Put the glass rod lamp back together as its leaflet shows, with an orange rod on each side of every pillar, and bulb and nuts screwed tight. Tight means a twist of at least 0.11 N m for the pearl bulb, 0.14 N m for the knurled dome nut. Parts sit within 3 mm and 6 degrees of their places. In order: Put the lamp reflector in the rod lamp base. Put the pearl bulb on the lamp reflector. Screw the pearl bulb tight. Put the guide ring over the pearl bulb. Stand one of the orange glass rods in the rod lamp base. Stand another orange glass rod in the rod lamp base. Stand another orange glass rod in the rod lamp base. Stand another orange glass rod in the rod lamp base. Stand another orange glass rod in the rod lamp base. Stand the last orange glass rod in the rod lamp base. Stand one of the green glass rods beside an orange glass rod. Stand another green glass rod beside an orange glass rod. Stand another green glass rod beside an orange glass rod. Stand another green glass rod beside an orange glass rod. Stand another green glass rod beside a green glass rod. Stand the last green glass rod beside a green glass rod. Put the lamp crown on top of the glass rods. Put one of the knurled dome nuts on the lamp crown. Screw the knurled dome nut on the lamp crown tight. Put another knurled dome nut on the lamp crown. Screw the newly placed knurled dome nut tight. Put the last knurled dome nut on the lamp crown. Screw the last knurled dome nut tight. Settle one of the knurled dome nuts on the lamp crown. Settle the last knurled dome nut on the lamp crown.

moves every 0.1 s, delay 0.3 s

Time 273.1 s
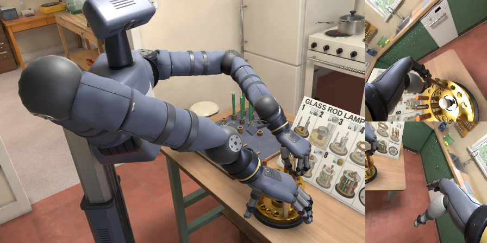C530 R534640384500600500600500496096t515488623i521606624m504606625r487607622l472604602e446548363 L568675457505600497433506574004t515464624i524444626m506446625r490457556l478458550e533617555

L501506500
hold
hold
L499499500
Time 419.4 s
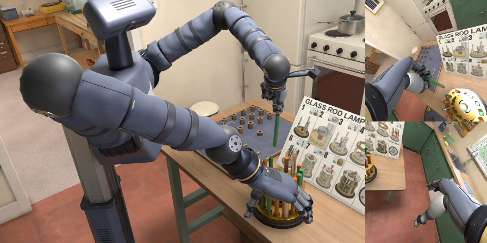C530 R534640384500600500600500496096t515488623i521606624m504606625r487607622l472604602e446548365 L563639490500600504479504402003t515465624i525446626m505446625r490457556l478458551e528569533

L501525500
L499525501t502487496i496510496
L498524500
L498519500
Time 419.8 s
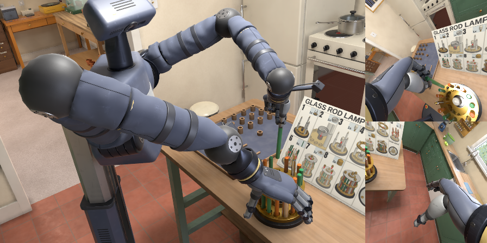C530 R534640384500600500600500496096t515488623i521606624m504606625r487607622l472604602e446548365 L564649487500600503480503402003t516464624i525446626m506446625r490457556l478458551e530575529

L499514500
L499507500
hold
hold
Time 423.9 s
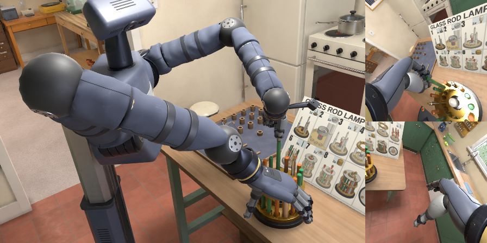C530 R534640384500600500600500496096t515488623i521606624m504606625r487607622l472604602e446547365 L563659486504600505480506402004t514465624i524446626m507445625r490457556l478458551e532581527

L500503500t503487496m499505498
L500503500
L500502500
Li497511496
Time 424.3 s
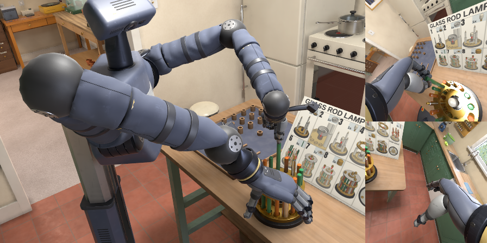C530 R534641384500600500600500496096t515488623i521606624m504606625r487607622l472604602e446548365 L563662486504600505480506402004t514465624i524446626m507445625r490457556l478458551e533584527

hold
hold
hold
L500505500
L500511501
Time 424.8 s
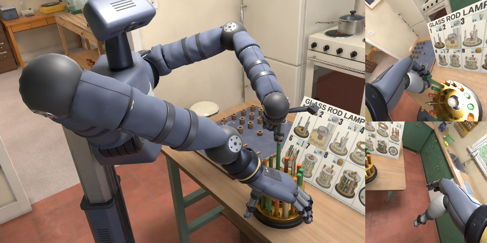C530 R534640384500600500600500496096t515488623i521606624m504606625r487607622l472604602e446548365 L563662486504600505480506402004t514465624i524446626m505445625r490457556l478458551e533584527

L500515501
L501515501
L501515501e503514501
L500516501
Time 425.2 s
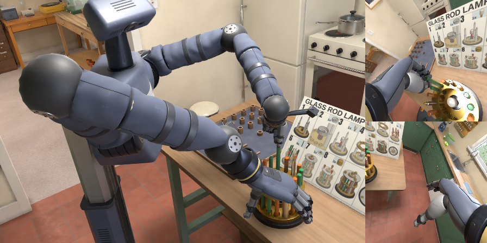C530 R534640384500600500600500496096t515488623i521606624m504606625r487607622l472604602e446548365 L563666486504600505480506402004t514465624i524446626m505445625r490457556l478458551e534585527

L500516501
L500516500m500503499e503515501
L500514500
L500512501
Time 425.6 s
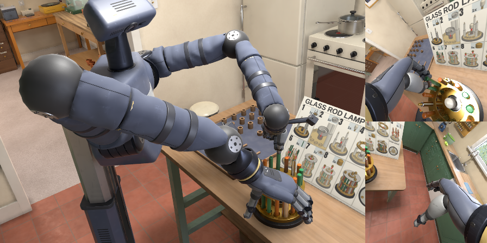C530 R534640384500600500600500496096t515488623i521606624m504606625r487607622l472604602e446548365 L563674487504600506480506402004t514465624i524446626m505445625r490457556l478458551e535592526

L500507501
hold
hold
hold
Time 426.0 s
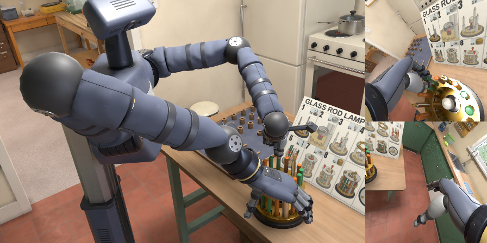C530 R534640384500600500600500496096t515488623i521606624m504606625r487607622l472604602e446547365 L563679487504600505480506402004t514464624i524446626m505445625r490457556l478458551e536596526

hold
L499501499500500499500e500504501
L499502498500501498500
L499503499e501507501
L500503500
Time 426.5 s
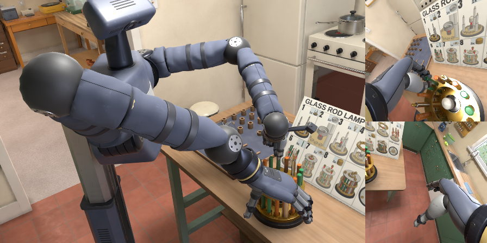C530 R534640384500600500600500496096t515488623i521606624m504606625r487607622l472604602e446548365 L563679486504600505480506402004t514464624i524446626m505445625r490457556l478458551e536597526

L499505500
L500505500e501509501
hold
hold
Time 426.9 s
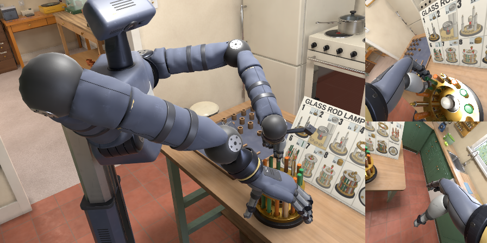C530 R534640384500600500600500496096t515488623i521606624m504606625r487607622l472604602e446547365 L563680486506600505479506402004t514464624i524446626m505445625r490457556l478458551e536599527

hold
hold
Lt503488496i497512495
hold
hold
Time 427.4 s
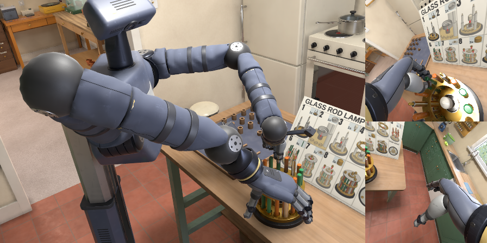C530 R534640384500600500600500496096t515488623i521606624m504606625r487607622l472604602e446547365 L563681486506600505479507402004t514464624i524446626m505445625r490457556l478458551e536601527

Lt501493498i499506498m500502499
Lt500499500i500499500m500499500
Lt500501500i500498500m500498500
Lt500503500i500497500m500497500
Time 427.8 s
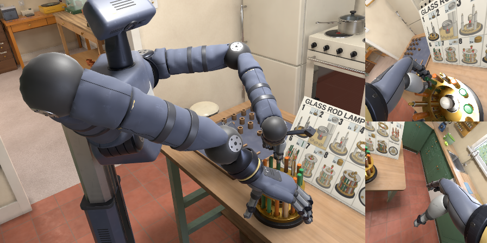C530 R534640384500600500600500496096t515488623i521606624m504606625r487607622l472604602e446547365 L563681486505600505479507402004t514465624i524446626m505445625r490457556l478458551e536601527

Lt500504500i500497500m500496500
Lt501508500i499489500m500492500r500501502l500501501
Lt501510500i499486499m500489500r501503503l501503503
Lt501506500i499489499m501491500r500502506l500501504
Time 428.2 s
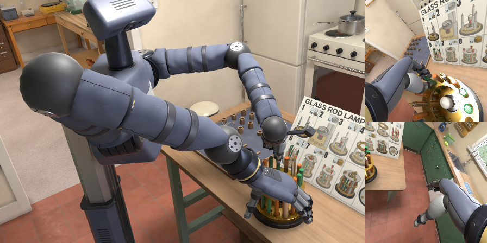C530 R534640384500600500600500496096t515488623i521606624m504606625r487607622l472604602e446547365 L563681486506600505479507402010t514468625i524443626m505442625r490457556l478458551e536601527

Li500495499r500501504l500501503
Lr500500503l500499504
Lr500499504l501501504
Ll501501504
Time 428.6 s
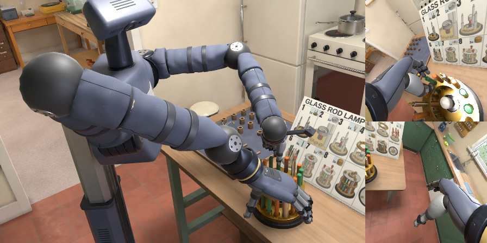C530 R534640384500600500600500496096t515488623i521606624m504606625r487607622l472604602e446547365 L563681486506600505479507402030t515476625i523430625m506431625r490459561l478460555e536601527

Lr500500502
Lr500500502
Lr500501501
hold
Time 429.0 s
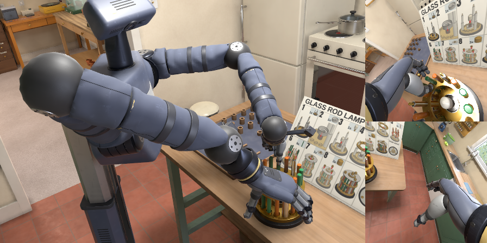C530 R534640384500600500600500496096t515488623i521606624m504606625r487607622l472604602e446547365 L563681486506600505479507402030t515476625i523430625m506431625r490459565l479461559e536601527

Lr500501501
L500497500t500505500i500495500m500495500
L500490499
L500484499
L499480500m500498500
L498479500
L499478501
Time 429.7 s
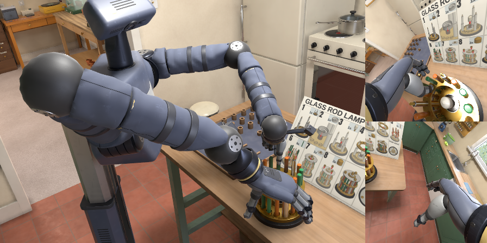C530 R534640384500600500600500496096t515488623i521606624m504606625r487607622l472604602e446547365 L563678486506600505479506402038t515480625i523426625m506427625r490460566l479461559e536599528

L497481506
L492486514
L489495521
L488502526500501501500
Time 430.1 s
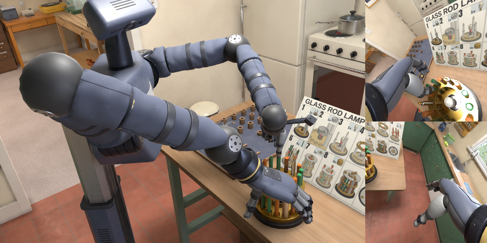C530 R534640384500600500600500496096t515488623i521606624m504606625r487607622l472604602e446547365 L563669486506600505479506402040t515480625i523425625m506426625r490460566l479461559e536593530

L487509531
L485513536
L483514540499501501500e495490531
L482514543
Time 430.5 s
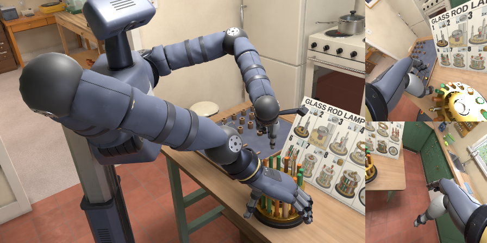C530 R534640384500600500600500496096t515488623i521606624m504606625r487607622l472604602e446547365 L558668496505600505478506403040t515480625i523425625m506426625r490460566l479461559e535591541

L481513543500501501500
L481513542500501501500e492499535
L482512541500501501500e490504538
L482512540500501501500
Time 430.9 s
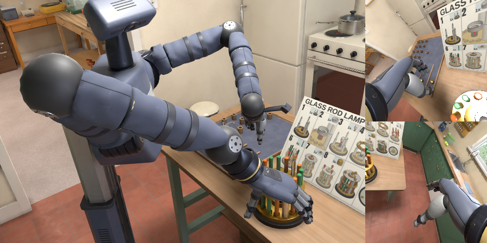C530 R534640384500600500600500496096t515488623i521606624m504606625r487607622l472604602e446548365 L550674513505600504477505403040t515480625i523425625m506426625r490460566l479461559e533589556

L481513540500501501500
L482512541499501501500
L481511541
L480511541500501501500e476510541
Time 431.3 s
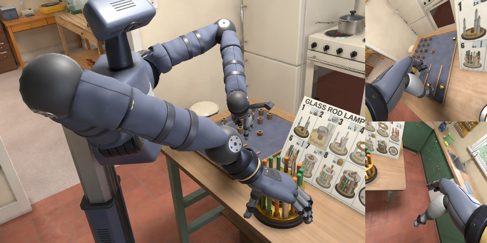C530 R534640384500600500600500496096t515488623i521606624m504606625r487607622l472604602e446548365 L542679528504600503475504403040t515480625i523425625m506426625r490460566l479461559e529590568

L479512541e468522548
L479513541500501501500e460528550
L480513541e454526547
Re500501497 L481514541500501500500e448524543
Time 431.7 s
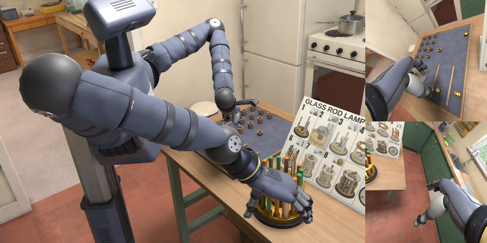C530 R534640384500600500600500496096t515488623i521606624m504606625r487607622l472604602e446548365 L532685548502600502473503404040t515480625i523425625m506426625r490460566l479461559e515596591

L481515540e442523538
Re501499498 L481514539500501501500e439518532
L482514537e442512525
L485512534500501500500
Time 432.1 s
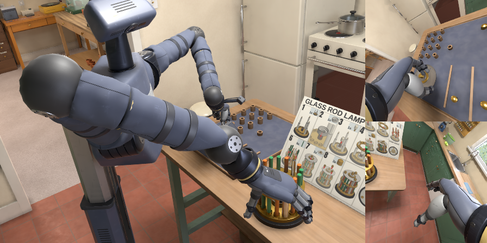C530 R534640384500600500600500496096t515488623i521606624m504606625r487607622l472604602e446548365 L524690564501600501472502404040t515480625i523425625m506426625r490460566l479461559e499605606

L488513531
L490517525499501500500e471501507
L491522519
L494527513
